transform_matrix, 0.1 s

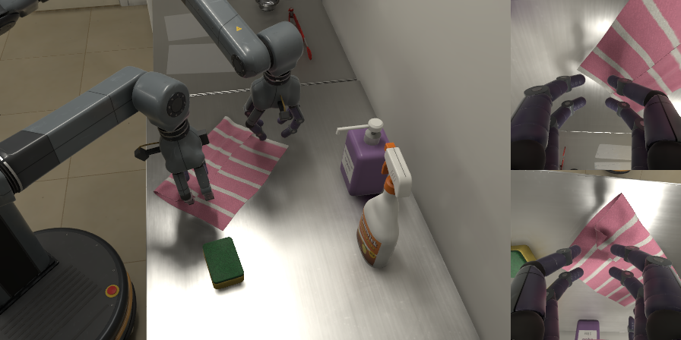R 533 315 962, 9 11 -99, -77 63 0, 48, tips 22 -33 176, 22 34 176, -22 33 176, -22 -33 176. L 566 564 966, -9 9 -99, -68 -73 0, 36, tips 22 28 175, 22 -27 175, -22 -27 175, -22 27 175. Camera 1036 -144 1791, -39 52 -76, 80 59 0
right matrix: -0.627 -0.773 0.091 0.533 -0.765 0.634 0.111 0.315 -0.144 0.000 -0.990 0.962; gripper: 0.048; thumb: 0.022 -0.033 0.176; index: 0.022 0.034 0.176; middle: -0.022 0.033 0.176; ring: -0.022 -0.033 0.176
left matrix: 0.724 -0.683 -0.094 0.566 -0.678 -0.730 0.086 0.564 -0.127 0.001 -0.992 0.966; gripper: 0.036; thumb: 0.022 0.028 0.175; index: 0.022 -0.027 0.175; middle: -0.022 -0.027 0.175; ring: -0.022 0.027 0.175

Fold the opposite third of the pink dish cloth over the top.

right matrix: -0.641 -0.763 0.090 0.567 -0.754 0.647 0.113 0.317 -0.144 0.005 -0.989 0.969; gripper: 0.032; thumb: 0.022 -0.024 0.174; index: 0.022 0.021 0.173; middle: -0.022 0.020 0.173; ring: -0.022 -0.020 0.173
left matrix: 0.731 -0.676 -0.095 0.565 -0.671 -0.737 0.085 0.563 -0.127 0.002 -0.992 0.965; gripper: 0.037; thumb: 0.022 0.029 0.176; index: 0.022 -0.029 0.176; middle: -0.022 -0.029 0.176; ring: -0.022 0.029 0.176
